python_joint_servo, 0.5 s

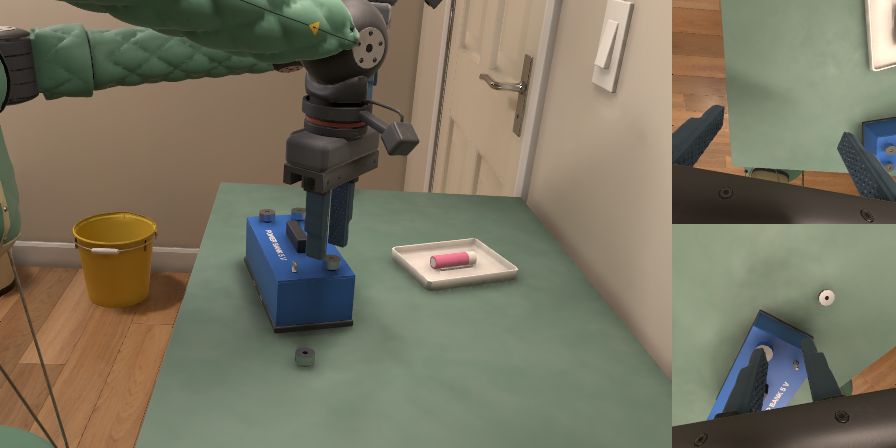R joints -40 137 42 106 121 -73 68, 743 -285 112, 0 0 -100, -42 -91 0, 33. L joints 94 32 -66 99 -83 115 -111, 751 95 208, 0 0 -100, 0 -100 0, 110. Torso joints 455. Camera 811 -984 416, -8 92 -38, 99 11 7
right.servo_j([-0.700, 2.396, 0.725, 1.850, 2.117, -1.276, 1.192])
right.gripper.move(0.033)
left.servo_j([1.642, 0.560, -1.147, 1.719, -1.440, 2.014, -1.942])
left.gripper.move(0.110)
torso.move(0.455)

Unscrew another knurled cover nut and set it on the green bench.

right.servo_j([-0.746, 2.421, 0.763, 1.853, 2.099, -1.260, 1.565])
